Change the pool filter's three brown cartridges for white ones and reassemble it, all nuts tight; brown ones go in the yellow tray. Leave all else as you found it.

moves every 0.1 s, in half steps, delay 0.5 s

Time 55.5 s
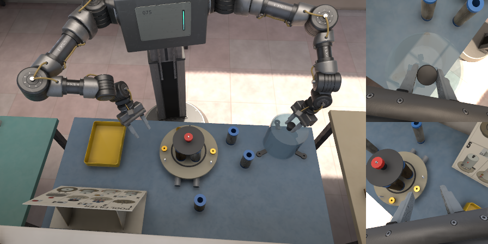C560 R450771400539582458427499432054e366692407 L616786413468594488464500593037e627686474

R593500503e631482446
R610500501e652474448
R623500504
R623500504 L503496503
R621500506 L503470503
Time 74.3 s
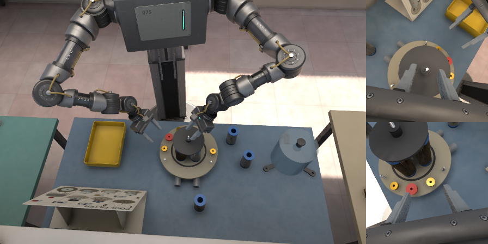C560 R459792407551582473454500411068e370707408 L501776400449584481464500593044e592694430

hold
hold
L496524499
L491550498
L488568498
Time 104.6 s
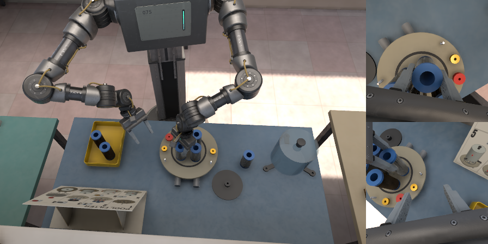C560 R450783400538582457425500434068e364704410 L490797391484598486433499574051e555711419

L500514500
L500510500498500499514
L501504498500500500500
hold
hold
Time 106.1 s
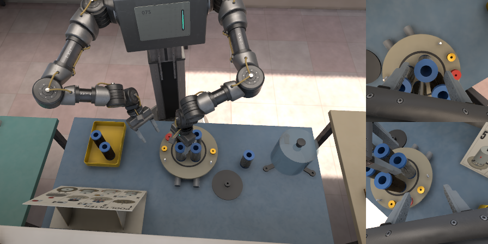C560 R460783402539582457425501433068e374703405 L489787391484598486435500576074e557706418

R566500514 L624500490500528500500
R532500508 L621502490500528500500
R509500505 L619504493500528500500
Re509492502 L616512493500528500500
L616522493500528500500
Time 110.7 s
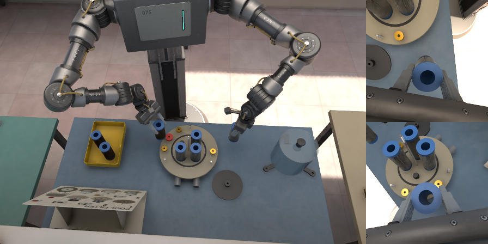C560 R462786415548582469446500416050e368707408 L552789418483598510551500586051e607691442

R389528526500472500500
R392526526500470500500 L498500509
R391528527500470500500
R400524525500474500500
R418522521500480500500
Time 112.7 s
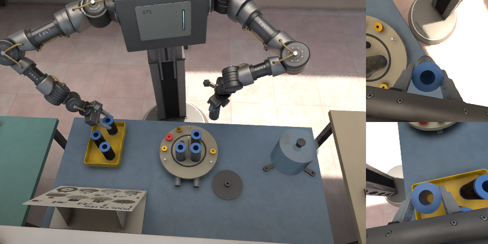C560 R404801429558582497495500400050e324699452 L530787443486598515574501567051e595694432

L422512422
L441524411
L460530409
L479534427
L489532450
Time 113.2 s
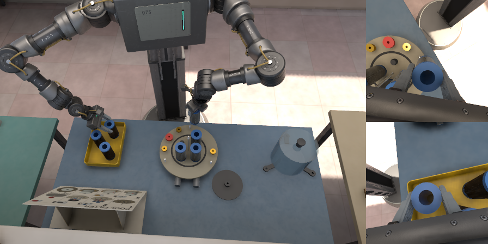C560 R403809429558582497495500400050e327702448 L505783433486598516575500567051e571692419

L496520476
hold
hold
L502500501
hold
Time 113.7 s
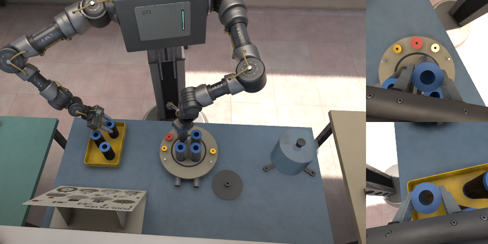C560 R403809429558582497494500400050e327702448 L491789413486598516574500567051e555695415

R500500500500500500516 L501504498
L500508500
L500514500
L500518500
L500520500
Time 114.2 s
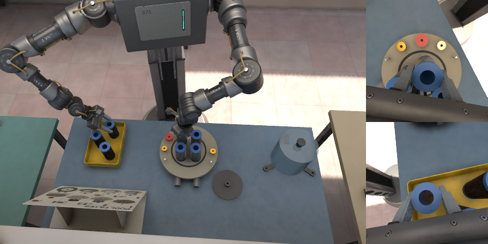C560 R403809429558582497495500400050e327702448 L491791410486598515574500567051e553696415

L500520500
R500486500 L500516500
R496462502 L500510500498500499500
R494432501500502500488
R497408500500506500500
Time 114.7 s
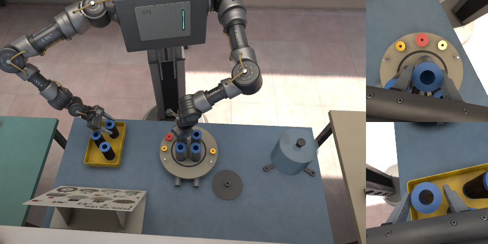C560 R403809429558582497495500400066e327702448 L491794409486598516574500567051e553698415

R524418496500512500500
R565460493502516501500
R599500485502520501500
R612520482500520500500e553548409
R610522481500520500500
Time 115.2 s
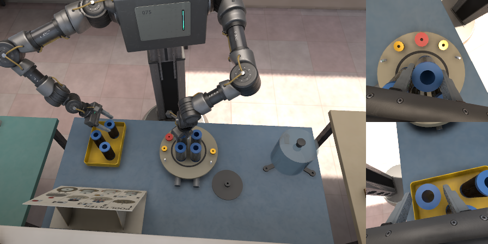C560 R402800429557582496494500400062e325699451 L491797410486598516575500567051e552700415

R609522483500520500500
R611522484500522500500
R611522484498522499500
R611522484498520499500e599560426
R608522484500520500500e607556432
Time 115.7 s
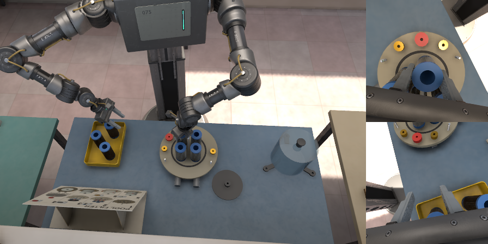C560 R421794426556582488479500402054e328700445 L491797410486598516575500567051e552700415

R598520487500518500500e601548442
R580516490500514500500
R551510495500510500500
R524502496
R506500499
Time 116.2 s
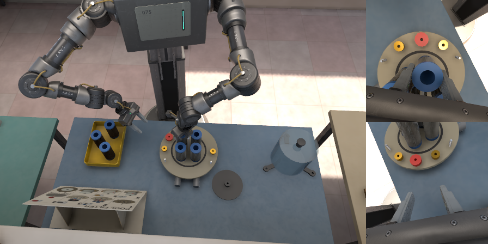C560 R450800422553582478461500408054e354718422 L491797410486598515575500567051e552700415

hold
hold
L501506498
L501512498
L501514498
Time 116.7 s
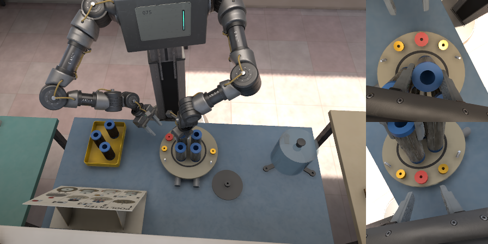C560 R461803420551582474454500411054e366723416 L491797410486598515575500567051e552700415

L500508500500500500515
L501504498500500500513
hold
hold
L500494500
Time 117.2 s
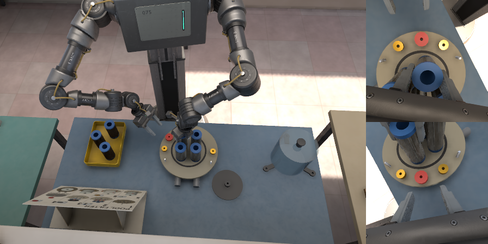C560 R461803420551582474454500411054e366723416 L491799410486598516575500567051e551701415

L502470501
L504440498500498500490
L517416485500490503500
L533406472501480506490
L548410459502468510500
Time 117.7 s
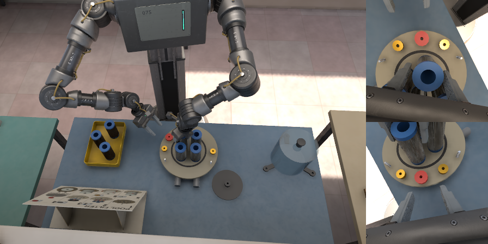C560 R461803420551582474454500411054e366723416 L491799409486598516575500567064e551702416

L557422451503462513500
L563444448503460513500
R500500500 L561462447503460513500
L561488444503458513500
L558514444503458513500
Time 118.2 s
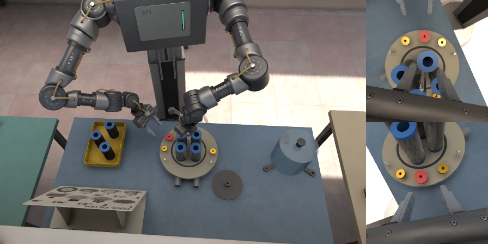C560 R461803420551582474454500411054e366723416 L496781405481597514566502575044e562690416

L560542445503458513500
L560560445503458513500
L562570445503460513500
L561574444501460511500
L561574444501458511500
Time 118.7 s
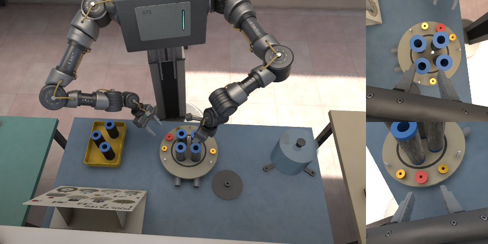C560 R461803420551582474454500411054e366723416 L511773391467594507536506593044e580689423

L560574445501458511500
L564576443500458513500
L564578443500458513500
L562578442500458513500
L561576444501458511500
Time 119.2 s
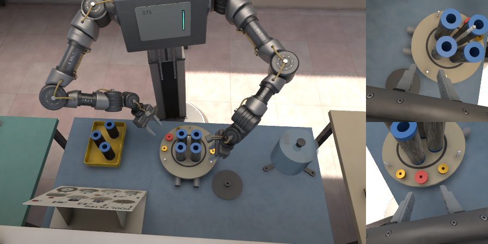C560 R461803420551582474454500411054e366723416 L525788379458591497505505600044e587699427

L552564452501464508500
L537548463499474507500
L520526478499484504500
hold
L500500497
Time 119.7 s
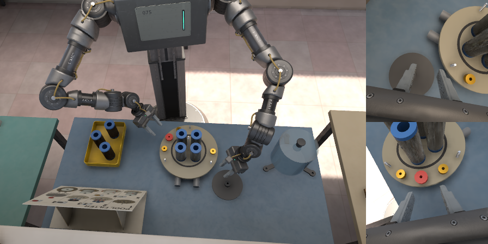C560 R461803420551582474454500411054e366723416 L540806366452586483470502595044e586713431

hold
hold
L494526501
L490552500
L487570500
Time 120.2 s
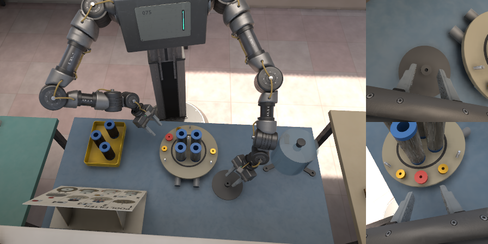C560 R461803420551582474454500411054e366723416 L547814359451584475455500589044e579722431

L489562494
L491538495
hold
hold
L502500501500500500491
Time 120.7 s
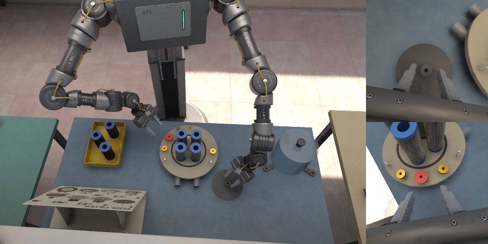C560 R461803420551582474454500411054e366723416 L545822359451584475455500589044e570727430

hold
L500500500
hold
L500500500500500500465
hold
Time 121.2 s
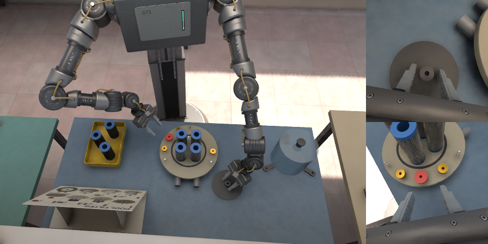C560 R461803420551582474454500411054e366723416 L544827359451584475455500589040e560732429

hold
hold
L502496501
L496476505e560472502
L491446508e603452509
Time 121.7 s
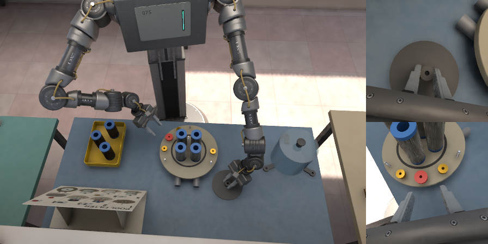C560 R461803420551582474454500411054e366723416 L544827359452584475455500589025e559732429

L483410515500504500500e626442522
L476390527e619444527
L470380530499506502500
L466380532499506502500
L465382531
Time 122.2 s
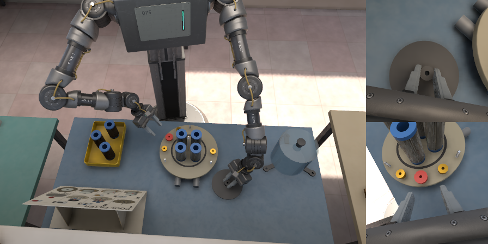C560 R461803420551582474454500411054e366723416 L544825359452584475454500589025e563731429

L461384533502504501500
L453394542502506501500
L442408553502506501500
L424428565502506501500e512486504
L414452572
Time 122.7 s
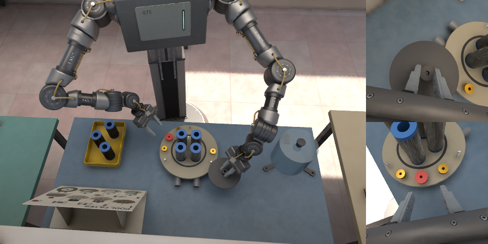C560 R461803420551582474454500411054e366723416 L537796366451584476458501591025e592715436

L405476580502506501500
L406490581
L409498581502504501500
L416500576500504500500
L435506558500504500500
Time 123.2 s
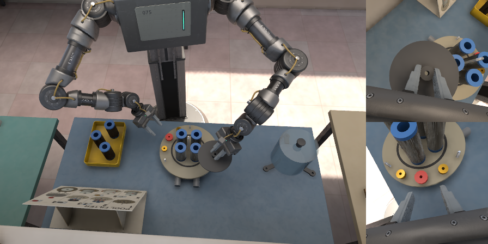C560 R461803420551582474454500411054e366723416 L524777377450584478461501592025e598708438

L457510537
L482510516
hold
hold
L500498500
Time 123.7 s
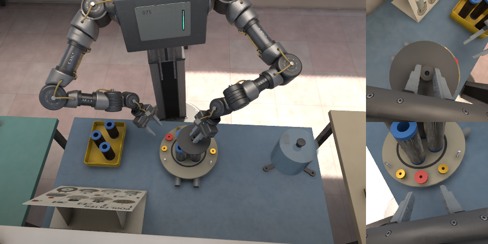C560 R461803420551582474454500411054e366723416 L503775396450584480464501593025e594712436

hold
hold
L496500505
L495504506
L497506507
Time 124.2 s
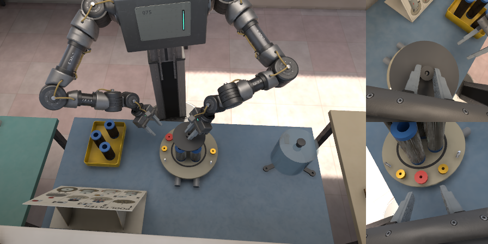C560 R461803420551582474454500411054e366723416 L499777399449584480464500593025e591714435

L499506502
L500508500
L500512500
hold
hold
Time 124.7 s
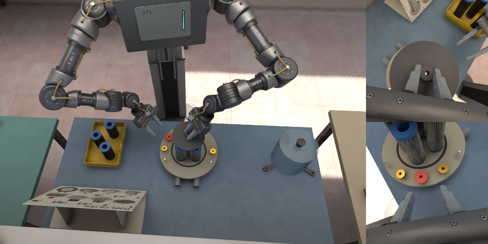C560 R461803420551582474454500411054e366723416 L498777400449584480464500593025e591715435

hold
R525502494 L500518500
R551506487 L500536500
R566508482 L500546500
R562506483 L500540500
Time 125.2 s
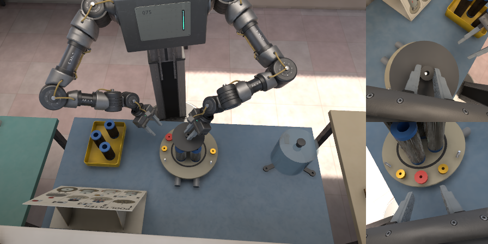C560 R461803420551582474454500411054e366723416 L498779400449584480464500593025e590716435

R539504490 L502540501
R513504493500500500500 L500544500503500497517
R499504492
hold
hold
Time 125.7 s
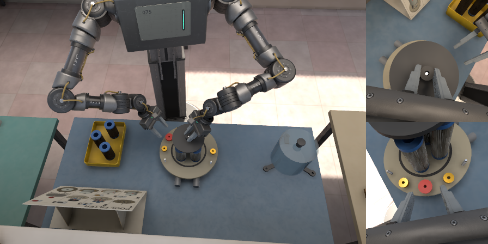C560 R471804418551582474454500411054e374725413 L498783400448583480464501593025e590719437

hold
L503498505
L502494501
L504476498
L511456499500500500515
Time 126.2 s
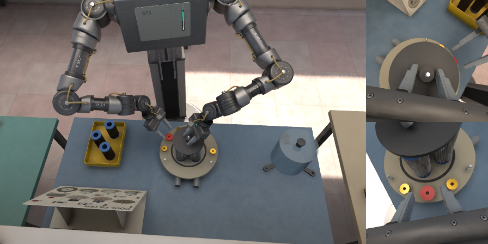C560 R474805417551582474454500411054e380726411 L498789399449584481465500594043e590722438

L532450505501500498500
L558458511503500497500
L587474514503500497500
L608486513502500494500
L619494512502500494500
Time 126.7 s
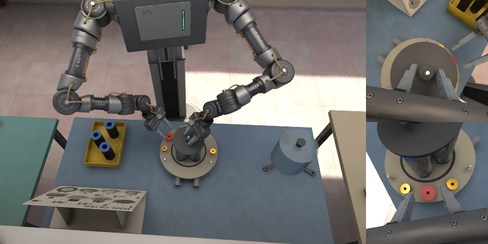C560 R474804417551582474454500411054e380725411 L498786399449584480464500593042e590721437

L621492513502500494500
L619492512502500494500
L619492512503502493500
L621494513503502493500
L620492514502500494500
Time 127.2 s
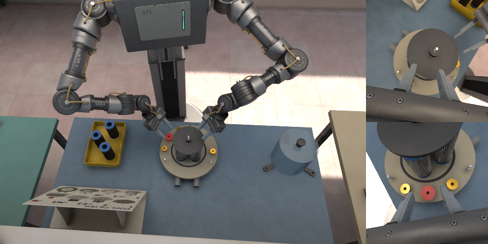C560 R474804417551582474454500411054e380725411 L517778402452586481464500593049e602713443

L621494513502500494500e543464561
L620494514502500494500
L621494513503500493500
L620494514503500493500
L618494513503500493500
